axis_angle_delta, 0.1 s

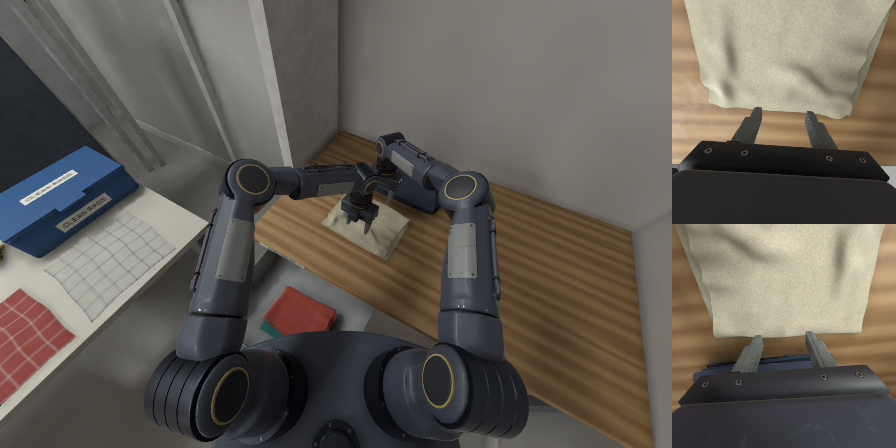R 672 -167 882, 0 0 -100, 56 83 0, 59. L 537 -74 881, 0 0 -100, -56 -83 0, 60. Base. Head 0 55. Camera 47 -1 1593, 57 0 -82, 0 -100 0

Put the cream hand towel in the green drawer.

right position: 0.3 0.3 -3.0; rotation: 0.34 -0.70 -0.63 0.2
left position: 0.2 0.3 -3.0; rotation: -0.79 -0.60 0.08 0.1
head: 0.1 0.0
